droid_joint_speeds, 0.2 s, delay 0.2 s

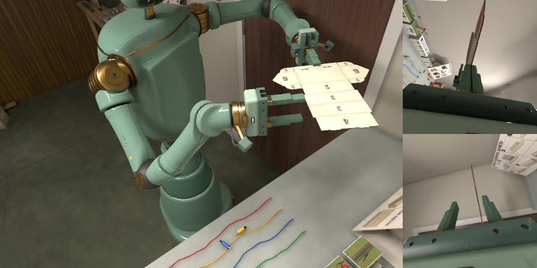R joints 41 23 -15 115 56 -57 109, 587 -141 1312, 84 55 1, 1 2 -100, 49. L joints 89 53 -87 107 -18 4 14, 560 85 1298, 55 -84 -1, 1 0 100, 1. Torso joints 434. Base. Camera 726 -659 1737, -48 56 -68, 83 55 -13

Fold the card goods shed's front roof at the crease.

[0.09, -0.11, -0.08, -0.25, -0.05, 0.14, -0.14, 0.64, 0.01, 0.00, -0.01, 0.01, 0.00, -0.02, 0.01, 1.00, 0.000, 0.000, 0.000, 0.00]
